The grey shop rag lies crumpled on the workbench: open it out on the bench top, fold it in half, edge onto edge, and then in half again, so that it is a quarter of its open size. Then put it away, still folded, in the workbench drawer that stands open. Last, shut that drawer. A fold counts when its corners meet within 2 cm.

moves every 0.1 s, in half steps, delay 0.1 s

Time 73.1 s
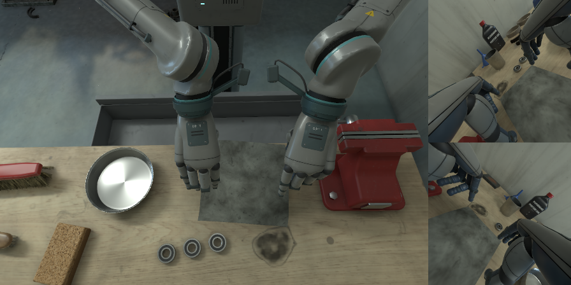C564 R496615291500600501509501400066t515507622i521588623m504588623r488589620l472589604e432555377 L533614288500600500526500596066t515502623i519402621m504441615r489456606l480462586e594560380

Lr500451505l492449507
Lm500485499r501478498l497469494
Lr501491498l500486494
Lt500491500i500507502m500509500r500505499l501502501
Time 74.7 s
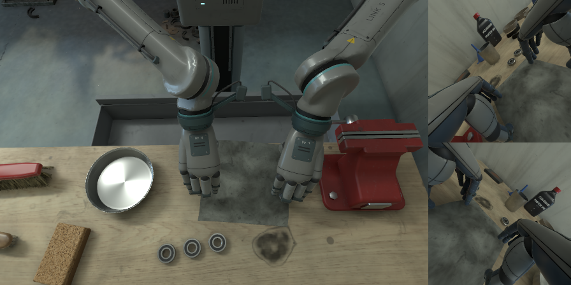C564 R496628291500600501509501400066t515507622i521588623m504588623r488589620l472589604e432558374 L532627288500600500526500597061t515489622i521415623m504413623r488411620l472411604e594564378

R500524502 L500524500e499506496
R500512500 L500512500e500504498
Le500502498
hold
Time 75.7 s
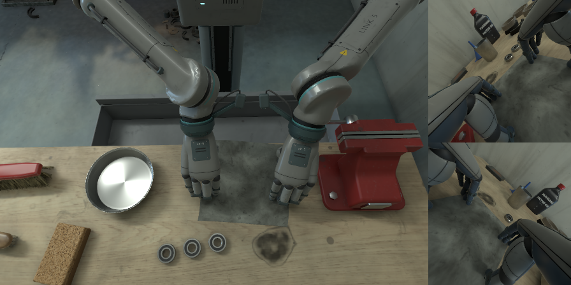C564 R496632291500600501509501400066t515507622i521588623m504588623r488589620l472589604e432560373 L532632288500600500526500597066t515493622i521412623m504412623r488411620l472411604e594566377

L500510500
R500510500m500499500
hold
Lt501501500
Lt501502500
Rt501500501
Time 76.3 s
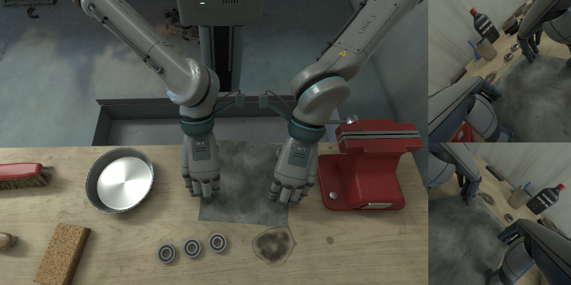C564 R496633291500600500509500400066t515507622i521588623m504589623r488589620l472589604e432560373 L532633288500600500526500597066t515492621i521412623m504412623r488411620l472411604e594566377

L500510498m501501500
R500512500 L500510498502500500500t501502501
Rm500498500 L500512498
Rt501499500
hold
R500512498
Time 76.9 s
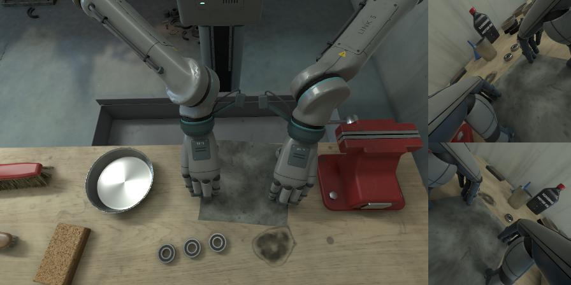C564 R496633291500600501509501400065t515507622i521588623m504588623r488589620l472589604e432560373 L532633288500600501526499597066t514493622i521412623m504412623r488411620l472411604e594566376

Lt502501500
Rm501499500
Rt501504500i500495500m500494500r500496500l500496501 Lt501496500i500504500m500505500r500504500l501504501
Rm500495500
Rt500504500i500495500m500495500
R500510498t500504500i500495500m500495500r500496500 Lt501496500i500504500m500505500r500504500
Ri500495500r500496500l500501500 Lt501496500i500504500m500505500r500504500
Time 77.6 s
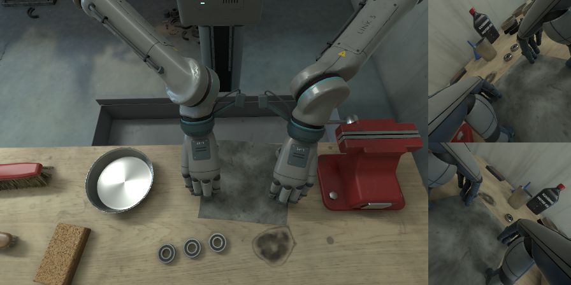C564 R496633292500600501509501400060t515509622i521583623m504585623r488585620l472585605e432560373 L532633288500600501526499596062t514492622i521416623m504415623r488415620l473415605e594566376

Rt500504500i500495500m500495500r500496500 L502514498t501496500i500504500r500504500
R500512498t501498500i500495500m500495500r500495500l500505499 Lt501501500i500504500m500505500r500504500l499496499
Ri500495500m500495500r500495500 Li500504500m500505500r500505500
Ri500495500m500495500r500495500 L502512498i500505500r500505500
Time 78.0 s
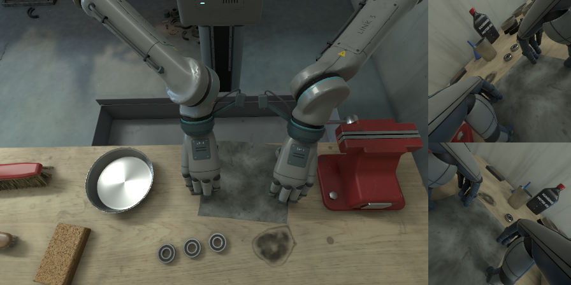C564 R496632292500600501509501400053t514511622i521577623m504581623r488581620l472587605e432560373 L532633288500600501526499596055t514490622i521420623m504418623r488419620l473415605e594566376

Ri500495500r500495500 Li500505500m500505500r500505500
Ri500495500m500496500r500494500 Li500506500m500505500r500506500l500499500
Ri500495500m500496500r500494500 L502514500i500506500r500506500
Ri500495500m500496500r500494500 Li500506500m500505500r500506500
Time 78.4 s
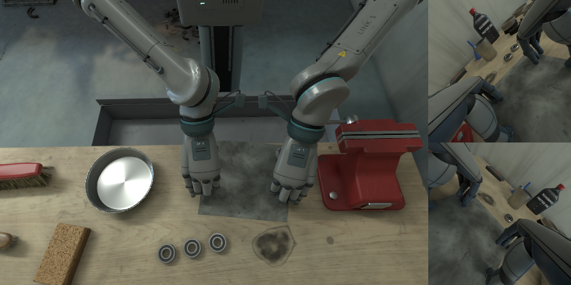C564 R496633291500600500509500400050t515509621i521571623m504577623r488574620l472590604e432560373 L532633288500600500526500596052t514491622i521427623m504422623r488425620l472411604e594566376

Ri500495500m500496500r500494500 Li500506500r500506500
Ri500495500m500501501r500494500 L502512500i500506500m500504500r500506500
Ri500494499m500502500r500494500 Li500506499m500504500r500506500
Ri500494499r500494500 L502514500i500506499m500504500r500506500
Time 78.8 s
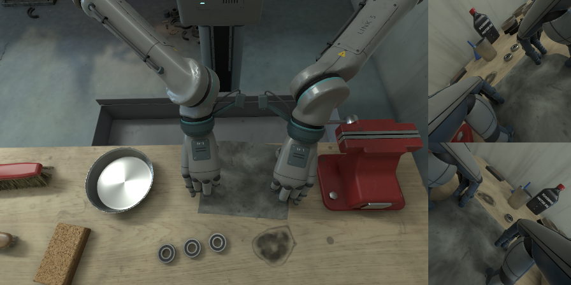C564 R496633291500600500509500400046t515509621i521566623m504574623r488567620l472590604e432560373 L532633288500600501526499596046t514491622i521434623m504425623r488432620l472411604e594566376

Ri500495499r500494500 Li500505499m500504500r500506500
Ri500498500r500494500 Li500502500m500504500r500506500
R500512498t500498501r500494500 Lm500504500r500506500
Ri500499500r500494500 Li500501500m500504500r500506500
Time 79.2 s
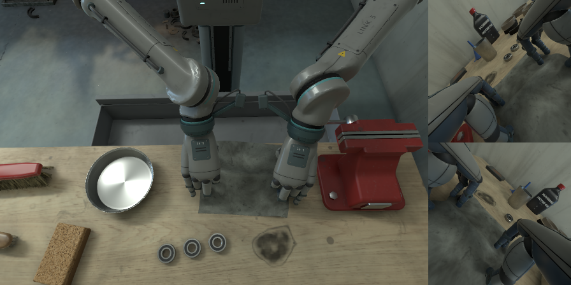C564 R496633291500600501509501400043t515510621i521560622m504575622r488559620l472590604e432560373 L532633288500600501526499596041t514491621i521440622m504429622r488440620l472411604e594566376

Ri500496500r500494500 Li500503499m500498500r500506500
Ri500495499r500494499 Li500504499r500506499
Rr500494499 L502512500r500506499
Ri500495499 Lt501502501i500498501r500506500
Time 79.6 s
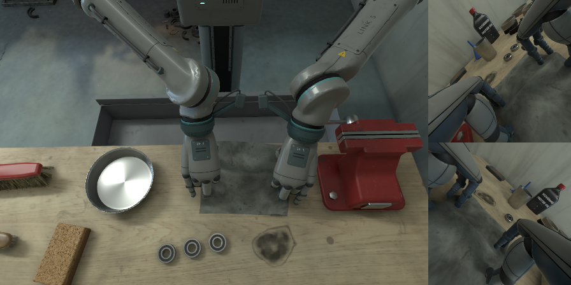C564 R496633291500600501509501400042t515510622i521558622m504575622r488552620l472590604e432560373 L532633288500600501526499596039t514490621i521442622m504431622r488447620l472411604e594566376

Ri500495499r500497500 L502512498i500498501
hold
Ri500495499 Li500503499
Ri500495499 Li500504499m500498501
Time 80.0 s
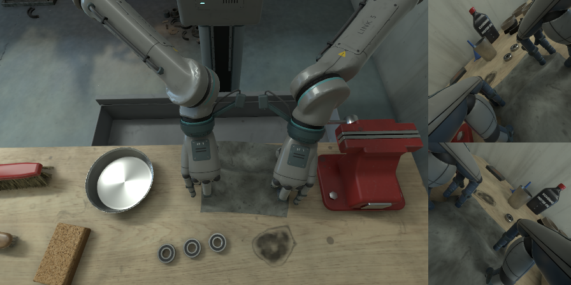C564 R496633291500600501509501400040t515510622i521554621m504575622r488548619l472590604e432560373 L532633288500600501526499596040t514490622i521441622m504429622r488452620l472411604e594566376

hold
Rt501510499i499495498m500499500r500511500 Li500498501
R500510500t502526495i499489495m500494499l500499500 L502514500
Rt504539489i498482491m500490498r500509500l500498501 Li500502500
R497510496t504536488i498482491m500490498r500501500l500499500
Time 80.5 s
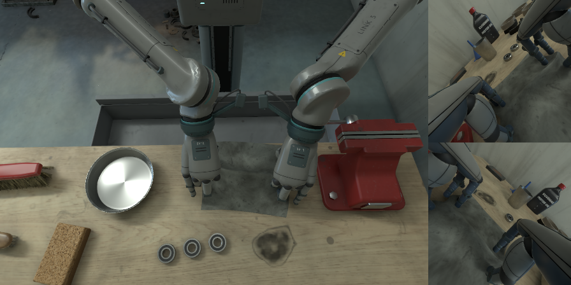C564 R496633292500600501509501400029t515516621i521549619m504573622r488555619l472590604e432560373 L532633288500600501526499596040t514490622i521442622m505429622r488453620l472411604e594566376

Rt503526489m500489498r500493500l500501500 Li500504499
R498510500t504526489i498485492m500491499r500491500l500499500 Li500505499
R500512500t504527488m500492499r500492500 L502512498
Rt504528487m500495499l500499500 Li500505499
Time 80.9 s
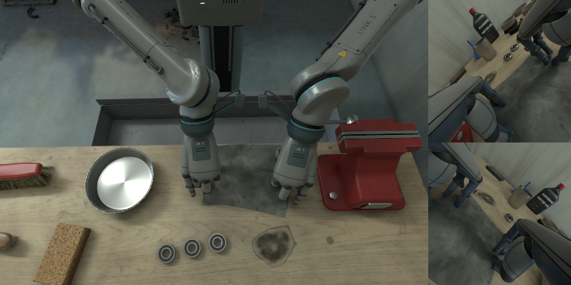C564 R496633291500600500509500400006t515531619i521545618m504559619r487552620l472589604e432560373 L532633288500600501526499596038t514490622i521445621m505429622r488453620l472411604e594566376

Rt504529487m500496500l500502499 Li500505499
Rm500497500l500504499
Rt504529486m500497500l500504499 L504514499t501497500i500502499m499500500r500492500
Rt504529486m500497500l500504499 Lt502481498i499508497m500504499r500491500l501501500
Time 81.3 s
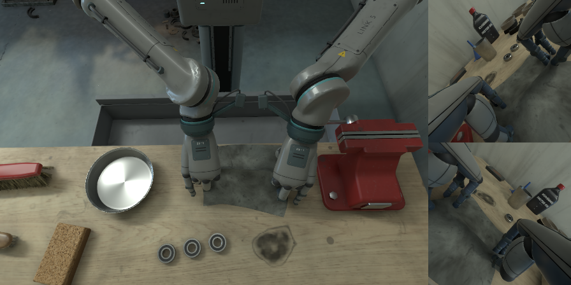C564 R496633291500600500509500400002t516533619i521546618m504554619r488548620l472590604e432560373 L532633288500600501526499596037t514491622i521448620m505430622r488453620l472411604e594566376

Rt504530485m500497499l500499500 Lt503467492i498515493m500508498
Rm500497499 Lt504460487i498519490m500511497r500499499
Rt504530485m500497499l500499500 Lt504468487i498516491m500512497r500505500l500498499
Rl500503499 Lt503473489i498513492m500510498r500508500l500497499
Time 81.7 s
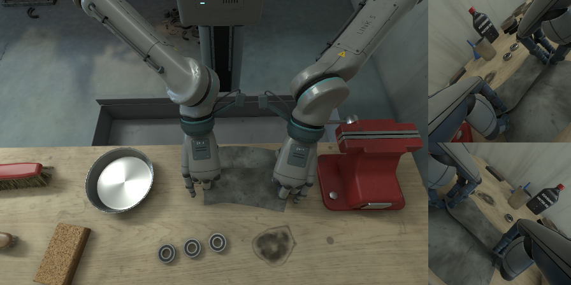C564 R496633291500600500509500400001t516534619i521547619m504551619r488548620l472591603e432560373 L532633288500600501526499596009t516471619i521456617m504437620r488444620l473412604e594566376

Rl500504499 L502508498t504473488i498514492m500508499l500497499
Rt504530484 Lt504472488m500506500l500496499
Rl501500500 Lt504471487m500505500
Rl500499501 Lt504471486m500504500
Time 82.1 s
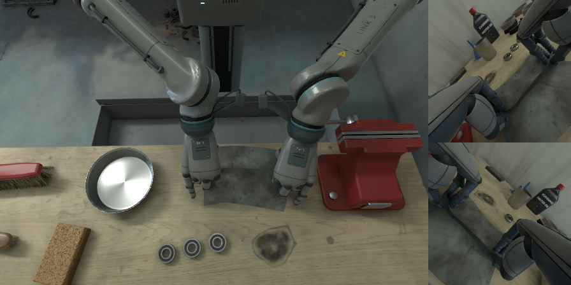C564 R496632292500600500509500400000t516534620i521547619m504551619r488548620l472594602e432560373 L532633288500600501526499596002t516469619i521455618m504448618r488452620l472408603e594566376

Rl500498501 Lt504470485m500504499l500501500
Lt504469485m500505499
R498510498l500498501 L502508498
R498498498 L502496498m501505499l500497499
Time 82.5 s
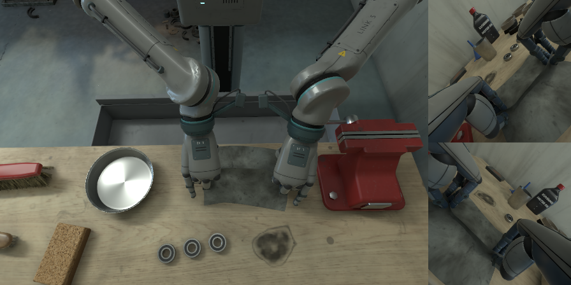C564 R496632292500600500509500400000t516534620i521547619m504551619r488548620l472593603e432560373 L532633288500600501526499596000t516467620i521453618m504452619r488452620l472408603e594566376

R498480500l500498501 L502478500t504469484l500496498
R499458504m501497499l500498501 L500456502
R500442512 L499440510l500499500
R499440522l500498501 L501440524500498498500l500496498e511480521
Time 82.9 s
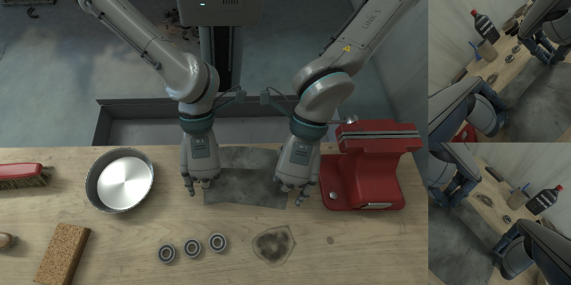C564 R496628292500600501509501400000t515535620i521548619m504551619r488548620l472590604e431558375 L532628288500600501526499597000t515466620i521452619m505452620r488452620l472404601e594564378

R499450535500498502500 L501450538
R500464557500496502500l500498501 L500462561500496500500m499506497l499500500
R500476575502496500500l500498501 L501474579500494500500l500501501
R499478583502496500500 L500478589e537486551
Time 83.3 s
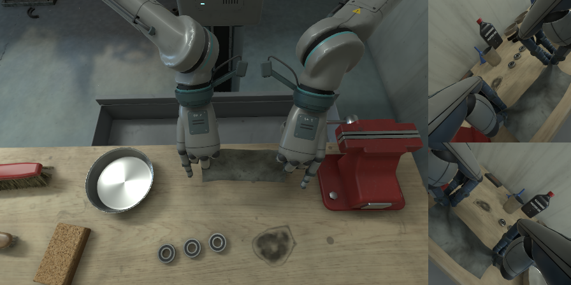C564 R496617300499600501510501401000t515535619i521548619m505551620r488548620l472588605e428552380 L532617297501600501524499597000t514465620i521452619m505451621r488452620l472401600e598559384

R500484585502494500500l500498501 L501484591500496500500e537494549
R501492583 L501492591502496500500t506471484l500501501e535496550
R500504575502496500500l500498501 L501504581502496500500e528500543
R499532553l500498501 L502532556l500502501e519508522
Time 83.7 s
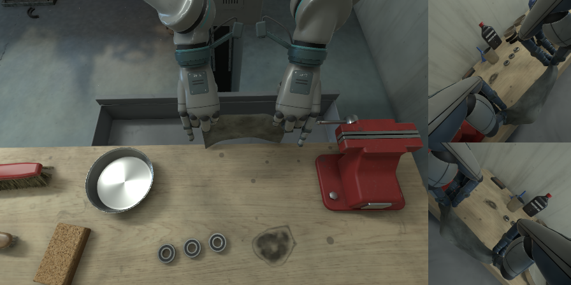C564 R496614318500600501513501401000t514535619i521548619m505551620r488548620l472586605e420547389 L532614317500600500521500598000t514465620i521452619m502451621r488452620l472403601e606557396

R500558526500498502500 L500558528502498500500e510514501
R500570500l500498501 L500570500l500502501e502516486
R499564480500498500500t506529485 L501564480500500500500e495516477
R499542462496500499500l501498500 L503540461496500501500l500502501
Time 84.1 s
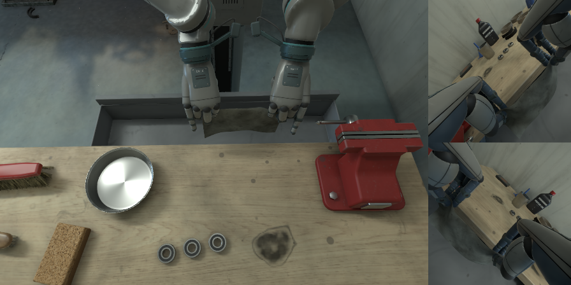C564 R496623325499600500515500401000t514536619i521548619m505551620r488548620l472584606e419548389 L532624324500600500519500598000t514464619i521452619m502451621r488452620l472405602e609559397

R497520448494500499500l501498500 L501520447494500499500l500502501
R498508440492500501500 L502510441492500499500
R498508442492502501500m500495498l500503500 L502506439492502501500l500502501
R501506447494508501500l500488502 L502506439494508501500
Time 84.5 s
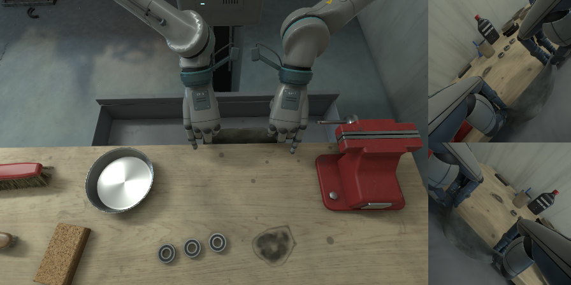C564 R496629315499600497515497401000t514536619i521549619m505552620r488548620l473581606e422551384 L532629314501600497519503598000t514464619i522452619m502451621r488452620l472407603e605560391

R502504453494514501500 L502504439494514501500l500502501e490520473
R503502461494518501500l500499500 L501502437494518501500l500502501e494524475
R503504465494522501500l500499500 L501502437494522501500
R503502467494522501500t506529484l500501500 L502502439494522501500l500502501
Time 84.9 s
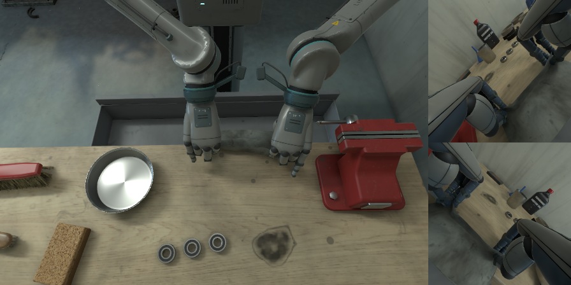C564 R496630305498600493506493400000t514536619i521549619m505552620r488548620l472572608e428553380 L532630301500600493528507596000t514464619i522451619m502451621r488452620l472409604e602563385

R502502467494522501500l500498500 L502502439494522501500
R502502467494522503500l500497500 L499502437494524501500l500502501
R504502469494522503500l500498500 L500502441494522503500
R503502477496518501500l500497500 L504502453494518503500l501502501
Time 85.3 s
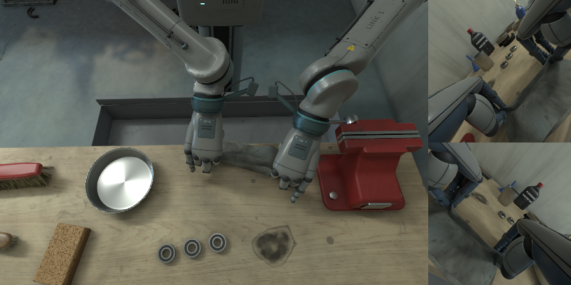C564 R497631298496599490489489401000t514536619i521549619m505552620r488548620l472573608e436553376 L531631287498599490544510589000t514464619i522451619m502451621r488452620l472412605e599568379

R500500486498512500500l501497500 L503502467496512501500
R499500492 L502500484l500502501
Rl500497500 L501498494498502500500
Rl500498500 Ll500502501
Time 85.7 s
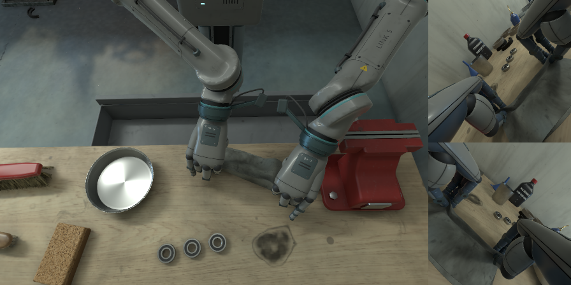C564 R498631294495599488479488403000t514536620i521549619m505552620r488548620l473570608e441554375 L531631280496599489552512584000t514464619i522451619m502451621r488452620l472414605e597572376

Rl500498500
Rt506528486r500501500 Ll500502501
Rt504517493i499493497m500502500r499507501l500501500
Rt502501500i500510503m499512502r499519502l500503500 Ll500502500
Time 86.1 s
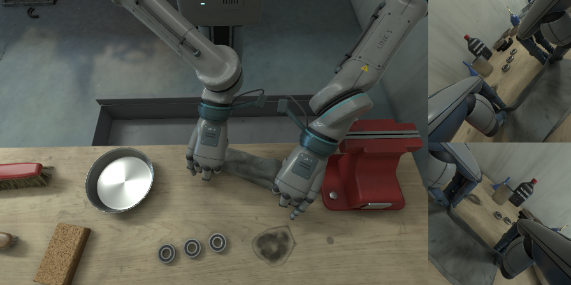C564 R498631294495599488479487403000t514536620i521549619m505552621r488548620l473567608e441554375 L531631280495599488553513584000t514464619i522451619m502451621r488452620l472416606e597572376

Rt501490502i499516503m499514502r500517500l500504500 Ll500502500
Rt501488503i499519503m499515502r499514499
Rm500509501r501507498 Ll500497499
Rt500495501i500506500m500504500 Ll501512502
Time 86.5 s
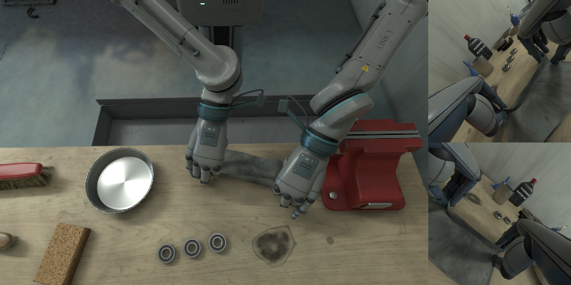C564 R498631294494599488479487403019t515531621i521563623m504565623r487565620l472571608e441554375 L532631280495599488553513584000t514464619i522451619m502451621r488452620l472418606e597572376

Rt500499500
hold
Ll500504500
Ll500499500
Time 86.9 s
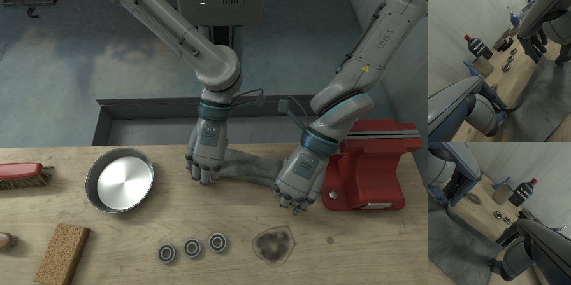C564 R498631294494599488479487403028t515526622i521569623m504569623r488569619l472571608e441554375 L532631280495599488553513584000t514464619i522451619m502451621r488452620l473429608e597572376

Lt506471485l500499500
Ll500501500
R500498500 Ll500499500
Lm503507496
R500496500 Ll500499500
R500494500 Lt506472484m502508496l500499500
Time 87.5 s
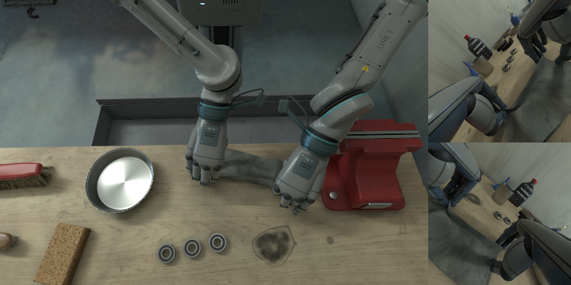C564 R498631294494599488479487403028t515526622i521569623m504569623r488569619l472571608e441554375 L532631280495599488553513584000t514463619i522451619m503451621r488452620l472428608e597572376

R500490500
R500478500t500495500i500505500m500505500r500505500l500505500
R500454500 Ll500499500
R498432502498498500500t500492500i500507500m500507500r500508500l500507499
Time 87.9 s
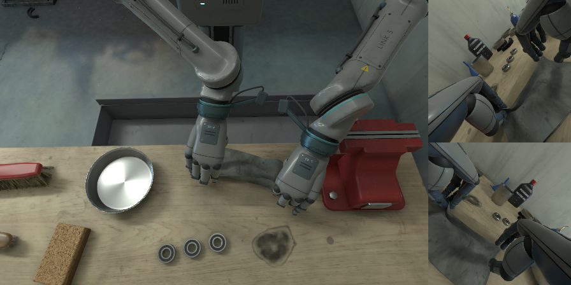C564 R498628294495599488480488403030t515525622i521570623m504570623r488570619l472572608e441553376 L532631280495599488553513584000t514463619i522451619m505450622r488452620l472428608e597572376

R494426513496496501500t500487500i500512500m500512500r500513500l500510498 L500500500
R486434528494490499500i500511500
R472454548490482499500l500508498
R464476564486476500500m500503500l500504499
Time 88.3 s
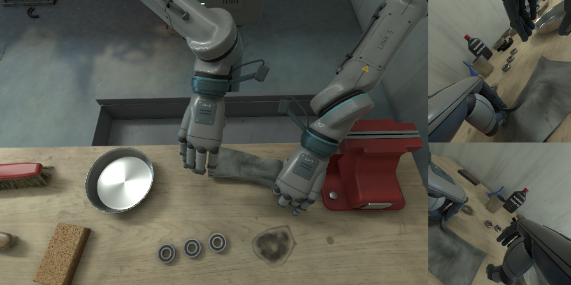C564 R496613297495599485483484403054t515513622i521582623m504582623r488583619l472583606e436547382 L532631280495599488553513584000t514463619i522451619m505450622r488452620l472427608e597572376

R461488570484476498500
R462494572486474498500
R462496574486472498500
R465496568486476498500e412526561
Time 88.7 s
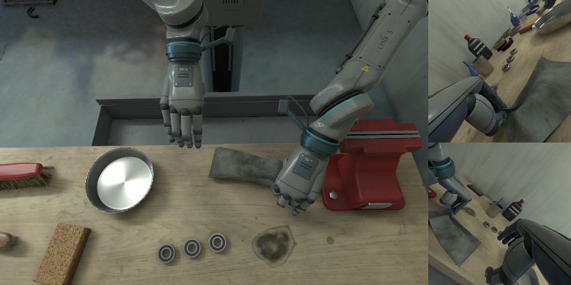C564 R488609311500596472502472404060t515510622i521585623m504585623r488585619l472586605e418543395 L532631280495599488553513584000t514463619i522451619m505450622r488452620l472427608e597572376

R471498555488480500500
R481500535494486499500
R492500515
hold
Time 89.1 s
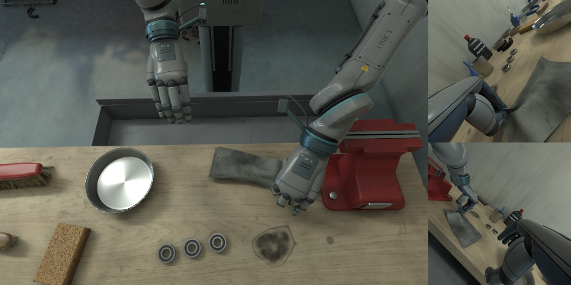C564 R482608323506593464516463408060t515510622i521585623m504585623r488585619l472587605e402549406 L531631280495599488553513584000t514463619i522451619m505450622r488452620l472427608e597572376

R502500500500500500500
R500500500
hold
hold
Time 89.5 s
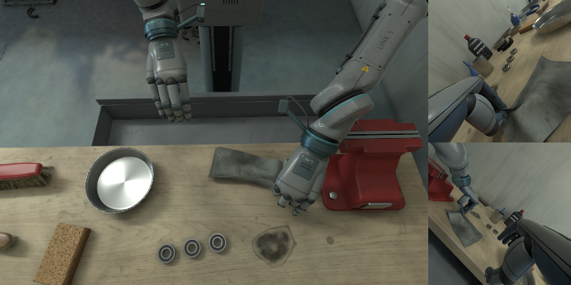C564 R482608323506593464516463409060t515510622i521585623m504585623r488585619l472587605e401549406 L532631280495599488553513584000t514463619i522451619m505450622r488452620l472427608e597572376

hold
Rt500499500i500502500m500499500
Rt500494500i499507499m500488498r500492499l500498501
Rt500487501i497513498m501472490r500474493l502481502
Rt500483500i495515496m502460476r502453474l506460492
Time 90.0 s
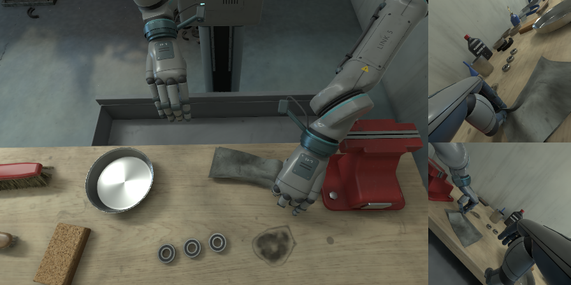C564 R482608323506593464516463409062t515507622i520589623m504579622r488582619l472585605e401549406 L532631280495599488553513584000t514463619i522451619m505450622r488452620l472427608e597572376

Rt500485499i496512496m502464468r503457465l508452474
Rt500491499m501480479r503473471l507464465
Rm501492490l504484472
Rm500497493l502495486
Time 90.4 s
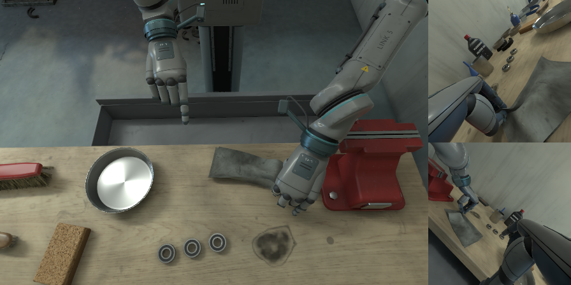C564 R482608323506593464516463409066t515491622i516603619m506539593r490534585l480534580e401549406 L532631280495599488553513584000t514463619i522451619m505450622r488452620l472427608e597572376

Rt500503500i500498501r501498494l502499495
R504504501498502500500t500512500i499489503 L496500499500506498500
R512508502496502501500t500512500 L490500497499512496500
R521512503492502499500t500511500i499489503r500499498 L481500495499522492500
